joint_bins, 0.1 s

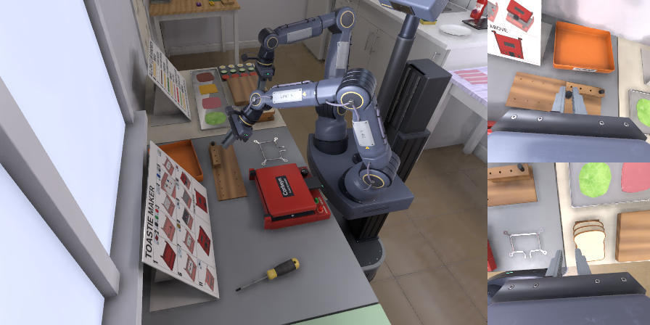R joints -26 -7 -22 104 -23 77 6, 362 -296 1009, 13 1 -99, 1 -100 -1, 24. L joints -42 36 -8 89 -44 40 68, 559 -39 957, 59 -7 -80, 8 -99 14, 12. Torso joints 405. Base. Camera 662 840 1691, -14 -71 -69, -98 20 -1

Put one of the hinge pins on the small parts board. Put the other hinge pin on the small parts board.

128 127 128 127 128 133 127 57 123 137 126 121 122 127 131 0 128 128 128 128
